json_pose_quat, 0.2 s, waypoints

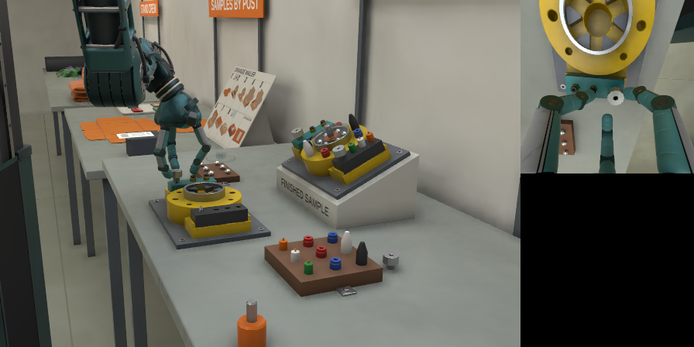R 143 383 83, 0 0 -100, -100 8 0, 46, tips 0 -29 152, 30 18 154, -25 15 152. Base. Camera 295 -811 400, 2 96 -27, 100 -2 0
{"arm": {"position": [0.143, 0.383, 0.083], "rotation": [0.002, 0.678, -0.735, 0.000], "gripper": 0.046, "thumb": [0.000, -0.029, 0.152], "index": [0.030, 0.018, 0.154], "middle": [-0.025, 0.015, 0.152]}, "base": [0.000, 0.000, 0.000]}

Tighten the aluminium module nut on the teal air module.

{"arm": {"position": [0.137, 0.396, 0.084], "rotation": [0.001, 0.679, -0.734, 0.002], "gripper": 0.040, "thumb": [0.000, -0.030, 0.152], "index": [0.023, 0.013, 0.152], "middle": [-0.025, 0.014, 0.152]}, "base": [0.000, 0.000, 0.001]}
